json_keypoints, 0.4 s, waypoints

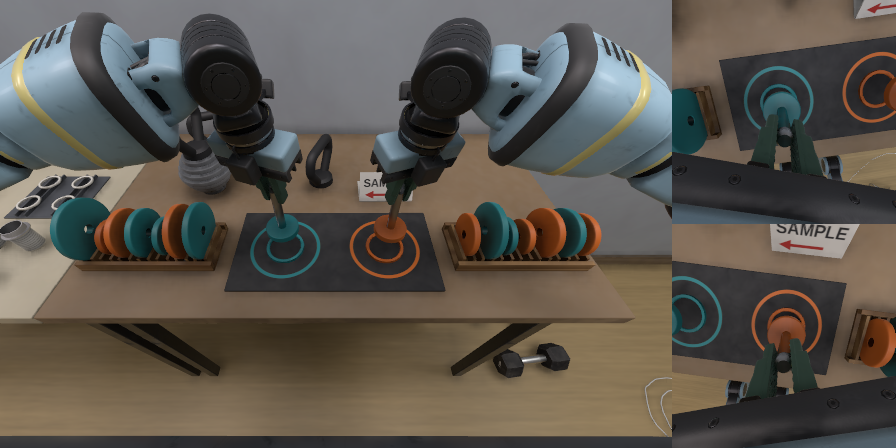R 536 -104 941, 16 6 -99, 35 -94 0, 15. L 535 103 944, 16 -6 -98, -35 -94 0, 15. Base. Head 0 50. Camera 210 0 1252, 64 0 -77, 0 -100 0
{"right": {"points": [516.8, -110.9, 1058.8, 530.1, -87.2, 940.6, 542.3, -120.4, 940.5]}, "left": {"points": [515.4, 109.6, 1062.0, 529.0, 86.1, 943.8, 541.4, 119.3, 943.9]}, "base": [0.0, 0.0, 0.000], "head": [0.001, 0.871]}

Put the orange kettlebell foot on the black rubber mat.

{"right": {"points": [515.8, -110.9, 1037.6, 531.6, -94.3, 919.4, 538.5, -113.1, 919.4]}, "left": {"points": [514.4, 109.7, 1040.8, 530.5, 93.5, 922.6, 537.5, 112.3, 922.7]}, "base": [0.2, -0.1, 0.000]}
